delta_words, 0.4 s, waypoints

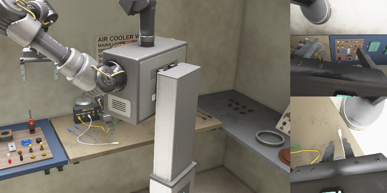R -161 884 1594, 20 98 2, 8 0 -100, 26. L -415 463 1267, 0 100 0, -97 0 -22, 110. Base. Camera 969, 1 39 92, 100 -2 0

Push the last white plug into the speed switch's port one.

R right 2 near 6 cw 3 L left 1 down 1 B500500500
